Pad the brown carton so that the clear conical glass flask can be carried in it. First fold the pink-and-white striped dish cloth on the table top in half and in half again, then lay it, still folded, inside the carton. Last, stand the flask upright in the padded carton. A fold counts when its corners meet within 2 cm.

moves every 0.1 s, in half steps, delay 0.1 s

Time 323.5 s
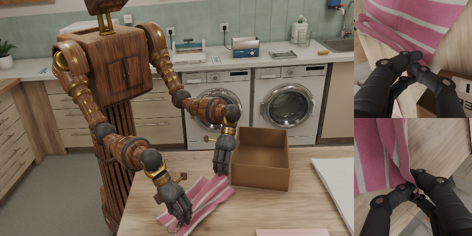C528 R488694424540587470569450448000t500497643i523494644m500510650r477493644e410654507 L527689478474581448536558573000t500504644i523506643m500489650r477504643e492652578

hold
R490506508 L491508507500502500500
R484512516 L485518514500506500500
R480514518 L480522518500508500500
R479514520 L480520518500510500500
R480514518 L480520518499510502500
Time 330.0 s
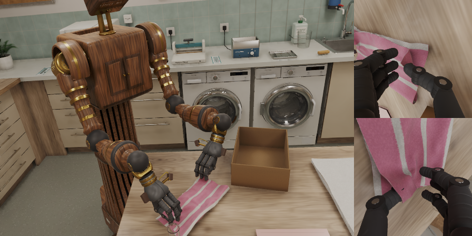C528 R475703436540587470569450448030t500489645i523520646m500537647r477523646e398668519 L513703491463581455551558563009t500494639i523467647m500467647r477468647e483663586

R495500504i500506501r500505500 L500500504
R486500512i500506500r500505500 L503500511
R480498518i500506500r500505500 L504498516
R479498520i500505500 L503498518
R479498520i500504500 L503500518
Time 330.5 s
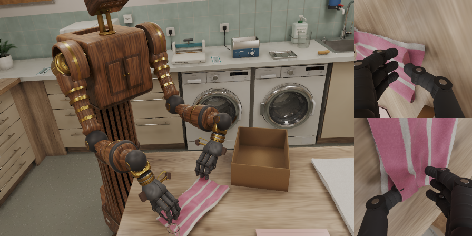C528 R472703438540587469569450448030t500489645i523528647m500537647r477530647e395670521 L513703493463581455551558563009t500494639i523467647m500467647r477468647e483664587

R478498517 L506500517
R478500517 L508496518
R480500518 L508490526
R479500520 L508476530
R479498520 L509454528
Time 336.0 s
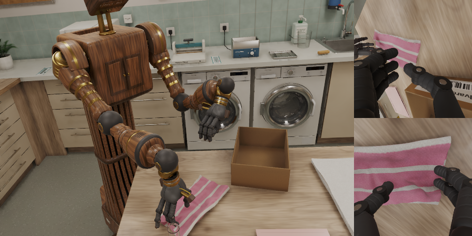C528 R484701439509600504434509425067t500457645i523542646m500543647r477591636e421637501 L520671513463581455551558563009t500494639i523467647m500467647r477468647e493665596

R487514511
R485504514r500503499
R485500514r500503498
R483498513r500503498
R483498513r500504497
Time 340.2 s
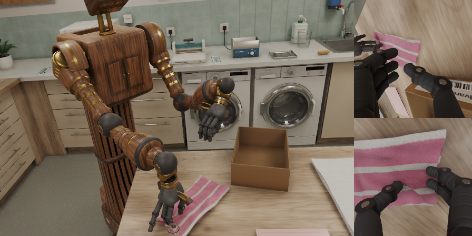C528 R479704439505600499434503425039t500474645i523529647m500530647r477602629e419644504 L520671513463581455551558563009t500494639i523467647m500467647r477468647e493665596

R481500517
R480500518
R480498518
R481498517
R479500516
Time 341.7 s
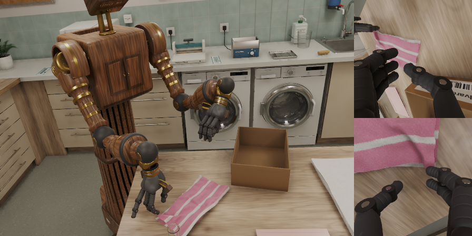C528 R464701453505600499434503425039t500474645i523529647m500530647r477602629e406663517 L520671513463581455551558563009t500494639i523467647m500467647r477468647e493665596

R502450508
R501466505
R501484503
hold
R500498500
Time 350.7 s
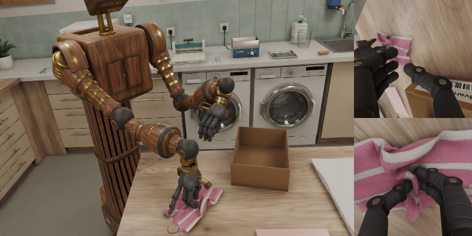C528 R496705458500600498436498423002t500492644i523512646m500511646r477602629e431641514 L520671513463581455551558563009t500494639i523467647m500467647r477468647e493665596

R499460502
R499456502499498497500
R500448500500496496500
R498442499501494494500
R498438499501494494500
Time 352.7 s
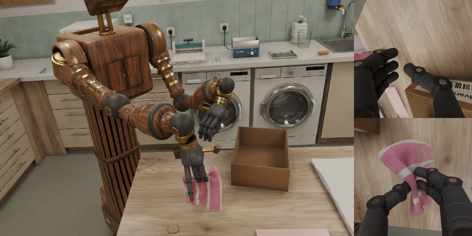C528 R504669449518597514493516402001t500491644i523511646m500511646r477602629e432620500 L520671513463581455551558563009t500494639i523467647m500467647r477468647e492665596

hold
hold
hold
R499498502
hold
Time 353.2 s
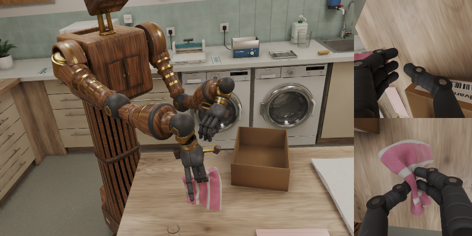C528 R504669449518597514493516402001t500491644i523511646m500511646r477602629e432619500 L520671513463581455551558563009t500494639i523467647m500467647r477468647e493665596

hold
hold
hold
hold
hold
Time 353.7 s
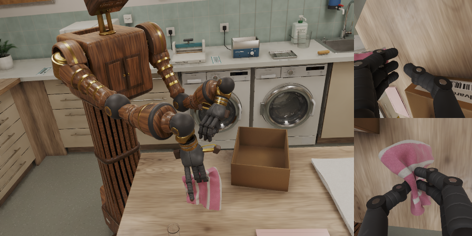C528 R504669449518597514493516402001t500491644i523511646m500511646r477602629e432620500 L520671513463581455551558563009t500494639i523467647m500467647r477468647e493665596

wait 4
Rr500497503
Rr500493505
Rr500493505
Rr500493505
Rr500493505
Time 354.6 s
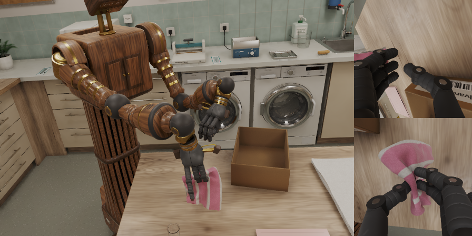C528 R504669449518597514493516402001t500491644i523511646m500511646r477596633e432620500 L520671513463581455551558563009t500494639i523467647m500467647r477468647e493665596

Rr500493505
Rr500492505
Rr500492504
Rr500492504
Rr500492504
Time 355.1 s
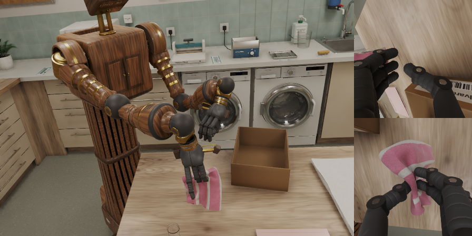C528 R504669449518597514493516402001t500491644i523511646m500511646r477585640e432620500 L520671513463581455551558563009t500494639i523467647m500467647r477468647e493665596

Rr500492504
Rr500492503
Rr500492503
R500502500r500492503
R499518502r500492503
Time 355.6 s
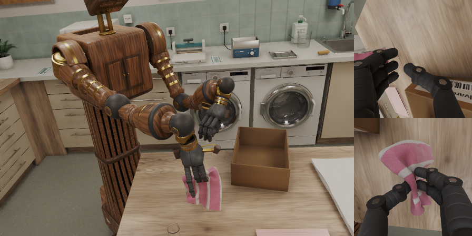C528 R504669449518597514493516402001t500491644i523511646m500511646r477573646e432620500 L520671513463581455551558563009t500494639i523467647m500467647r477468647e493665596

R499532506r500492502
R500538512r500492502
R501532517501500498500r500492502
R502526524503500499500r500492502
R501520531504500500500r500492502
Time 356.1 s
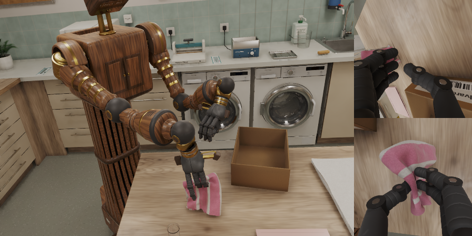C528 R504678452519597515493517402001t500491644i523511646m500511646r477562649e431625502 L520671513463581455551558563009t500494639i523467647m500467647r477468647e493665596

R501518533504500500500r500491501
R500516535505500499500m500493497r500491501
R501516533505500499500r500491501
R501520533506500501500r500491501
R501522533507500500500r500491500
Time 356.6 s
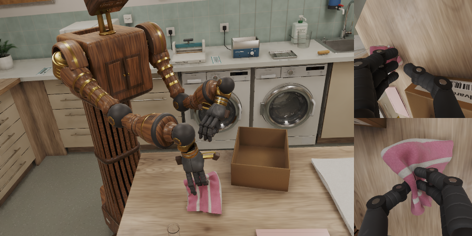C528 R505684462519596520492522403001t500491644i523511646m500511646r477548651e431634508 L520671513463581455551558563009t500494639i523467647m500467647r477468647e493665596

R501522533507500500500r500491500
R500524532509500501500r500492500
R501526531510498499500r500492499
R501528531510498499500r500492499
R501528531507500500500r500492499
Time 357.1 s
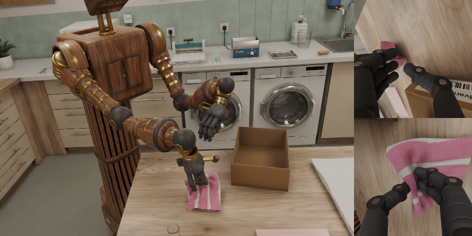C528 R505691471519594528493530405001t500491644i523511646m500511646r477536650e430639512 L520671513463581455551558563009t500494639i523467647m500467647r477468647e493665596

R501528531507502500500r500492499
R502526532510500499500r500492499
R502522532510500499500r500492498
R500520532507500500500r500492498
R501514531507500500500
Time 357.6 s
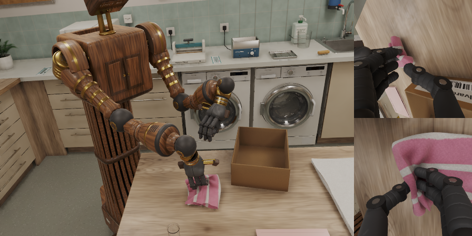C528 R506698480520591535493537407001t500491644i523511646m500510646r477524648e429644516 L520671513463581455551558563009t500494639i523467647m500467647r477468647e493665596

R502510529507500500500r500495498
R501508531505500499500r500497499
R502506529505500499500
R500504528505500499500
R500502523504500500500
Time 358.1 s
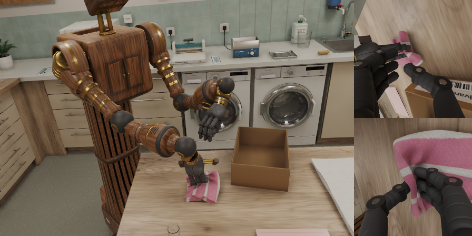C528 R506700488521589541493543410001t500491644i523511646m500510646r477520646e429648520 L520671513463581455551558563009t500494639i523467647m500467647r477468647e493665596

R499502513
R500500504
hold
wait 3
Rt500494500i500503500m500504501
Rt500489503
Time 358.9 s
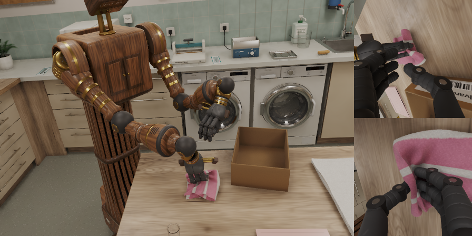C528 R506700490520589541493544410001t500491644i523511646m500510646r477520646e429648521 L520671513463581455551558563009t500494639i523467647m500467647r477468647e493665596

Rt500488503
Rt500488503
Rt500488502
Rt500488502
Rt500488502
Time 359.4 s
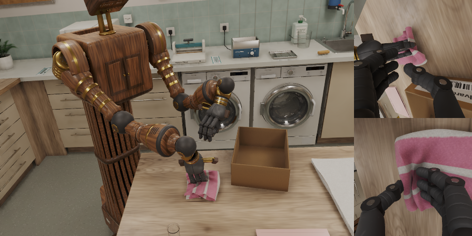C528 R506700490520589541493544410019t500477647i523514646m500514647r477520646e429648521 L520671513463581455551558563009t500494639i523467647m500467647r477468647e493665596

Rt500488501
Rt500490500
Rt500491500
Rt500491499
Rt500491499
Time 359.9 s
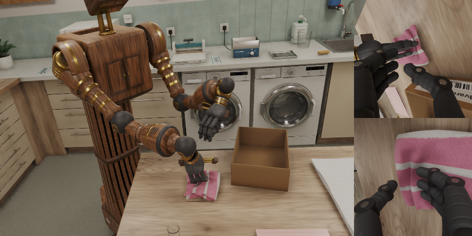C528 R506700490520589541493543410035t500461649i523514646m500514647r477519646e429648521 L520671513463581455551558563009t500494639i523467647m500467647r477468647e493665596

R500496500t500492499
R499484495t500491498
R497468489t500491498
R492458479497500501500t500492498
R483456469495500501500t500492498
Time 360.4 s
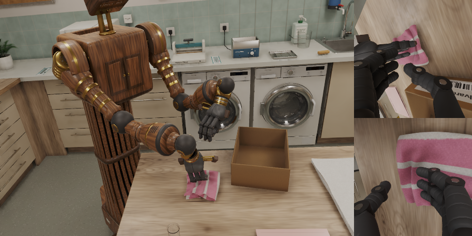C528 R506696488520589541493543410047t500449647i523514646m500514647r477519646e429647519 L520671513463581455551558563009t500494639i523467647m500467647r477468647e493665596

R469464454488498505500
R457474442482498508500
R452480439479498508500
R451480438479498508500
R451480438479498508500
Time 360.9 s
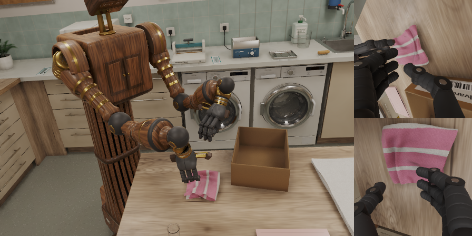C528 R497688475516594529493531405053t500443645i523514646m500514647r477519646e426647516 L520671513463581455551558563009t500494639i523467647m500467647r477468647e493665596

R455482443480498507500
R464486455485498505500
R476490470490498506500
R489494484494500503500
hold
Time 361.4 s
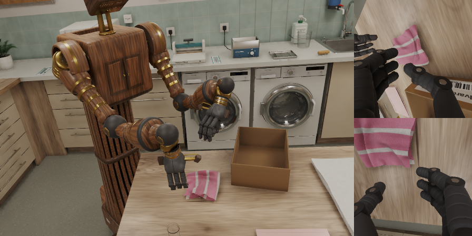C528 R486684461510598514493515401053t500443645i523514646m500514647r477519646e422648512 L520671513463581455551558563009t500494639i523467647m500467647r477468647e493665596

hold
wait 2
Lt500509503i500506500m500506500r500505500
Lt500507501i500504501
Lt500510505i500508499m500506500r500505500
Lt500511505i500508498m500504500r500505500
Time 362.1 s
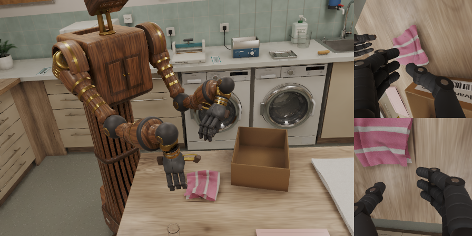C528 R485684460509599513493514401053t500443645i523514646m500514647r477519646e422648512 L520671513463581455551558563010t500500640i523471647m500472647r477471647e493665596

Lt500512505i500508498
Lt500510503i500508498m500502500
Lt500509502i500508498
Lt500509502i500508498
Lt500508501i500507497
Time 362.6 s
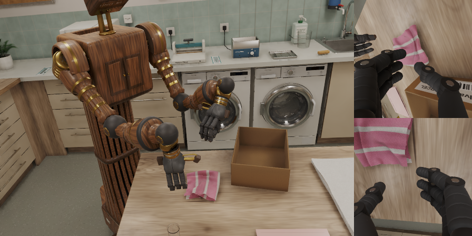C528 R485684460509599513493514401053t500443645i523514646m500514647r477519646e422648512 L520671513463581455551558563019t500512646i523482644m500475647r477475647e493665596

Lt500508501i500507497
Lt500508501i500507497
Lt500508501i500507497
R497498498 Lt500508500i500507497
R484490491496500495500 L497498498501494503500t500508500i500507497
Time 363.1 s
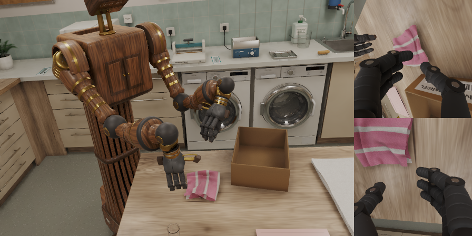C528 R485684460509599513493514401053t500443645i523514646m500514647r477519646e422648512 L520671513463581455551558563030t500523647i523492640m500476647r477476647e493665596

R471482483492500490500 L494498494501486505500t500508500i500507496
R462478478491500488500 L491500492508476507500t500509500i500507496
R458474473489500487500 L490500489513470510500t500509500i500506496
R458474473491500488500 L489500487516466512500t500509499i500506496
R459476471493502489500 L490500485517462515500t500508499i500506496
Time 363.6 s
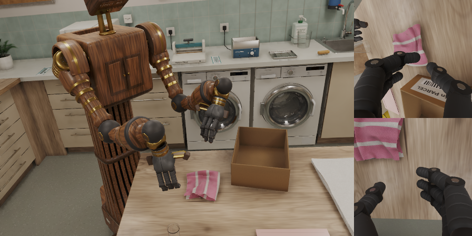C528 R477678454519598505493506400053t500443645i523514646m500514647r477519646e412655510 L518671511467582454533556576042t500535647i523503635m500476647r477476647e488666593

R459476471492502490500 L490500485519462516500t500508499i500506496
R459474471491500492500 L489500487518462517500t500509499i500506495
R458474473492500493500 L489500487515462518500t500509499i500506495
R460476474494500494500 L489500487515462518500t500508499i500506495
R468480479496500495500 L489500487517464519500i500505495
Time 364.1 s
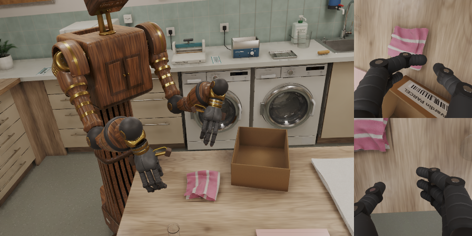C528 R465671446528596497493499400053t500443645i523514646m500514647r477519646e400657505 L515671507470584456493544589053t500547646i523511628m500476647r477476647e484664589

R477486484498500496500 L490500485516466521500t500503499
R487492490 L490500485516466521500i500502497
L490500485516466524500i500502497
L492500486518466525500
L492504486521466527500i500501497
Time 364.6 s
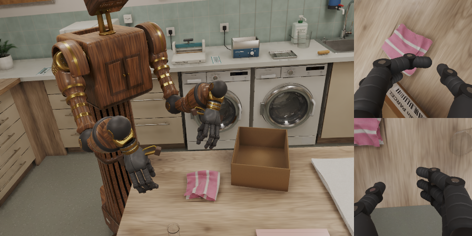C528 R461669443530595496493498400053t500443645i523514646m500514647r477519646e397657503 L512671502466585459455524586057t500551645i523516623m500476647r477476647e484662584

L491508481524464526500
L492510474526460527500i500501498
L491512472529458526500i500500499
L494512471530458524500
L494514471528458523500
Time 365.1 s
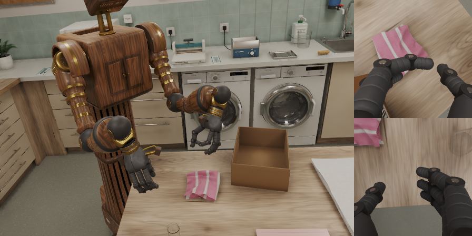C528 R461669443530595495493497400053t500443645i523514646m500514647r477519646e397657503 L510674497459585466427492568057t500551645i523517620m500476647r477476647e485657580

L493516473528456523500
L493514473526456522500
L493514473525456521500
L493516473524454519500
L493514473524454519500
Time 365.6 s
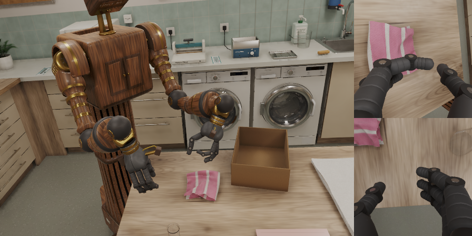C528 R461669443530595495493497400053t500443645i523514646m500514647r477519646e397657503 L508679488453583470412458522057t500551645i523517620m500476647r477476647e488650574

L491514472522456518500
L491514472522456518500
L494512475519460516500
L495510481515468514500
L495508488511478509500
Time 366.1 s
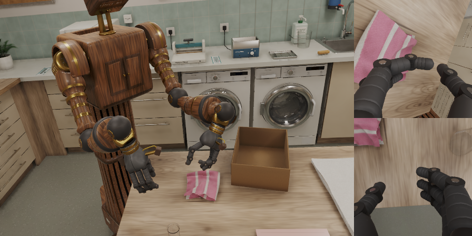C528 R461669443530595496493498400053t500443645i523514646m500514647r477519646e397657503 L506683480452582468421444476057t500551645i523517620m500476647r477476647e489647571

L498504492507486504500
L499500497503492502500
L500498500
hold
hold
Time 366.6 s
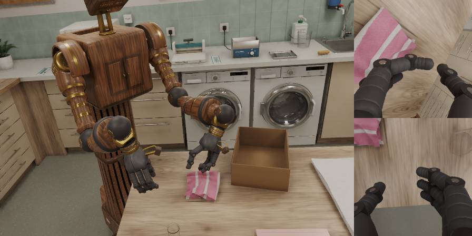C528 R461669443530595496493498400053t500443645i523514646m500514647r477519646e397657503 L506684479452581468426442466057t500551645i523517620m500476647r477476647e488646570

L500518500505502499500
L500538500509502496500
L500548500512502495500
L501550498513504494500
L500544500510504494500
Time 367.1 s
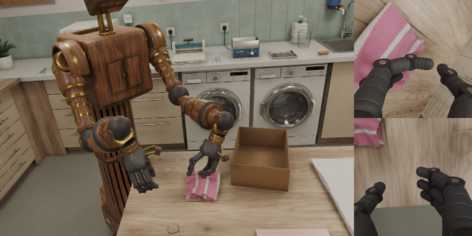C528 R461669443530595495493497400053t500443645i523514646m500514647r477519646e397657503 L506693479453585475423447463057t500551645i523517620m500476647r477476647e489643568

L499534502
L499524502501500498500
L500518500
L500518500
L500518500
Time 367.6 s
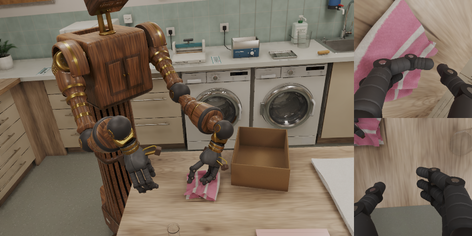C528 R461669443530595495493497400053t500443645i523514646m500514647r477519646e397657503 L506702479455587478422450462057t500551645i523517620m500476647r477476647e491639566

hold
hold
hold
L500502500
L501504503
L501502510
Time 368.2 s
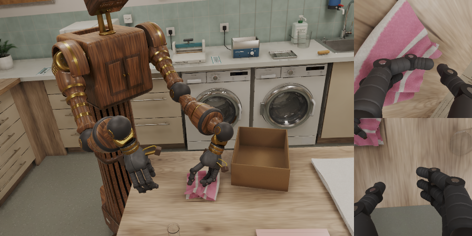C528 R461669443530595496493497400053t500443645i523514646m500514647r477519646e397657503 L506703479455587478422450462057t500551645i523517620m500476647r477476646e492638566

L500502519
L502502529
L503500539499500502500
L502500543
L502502543501500503500
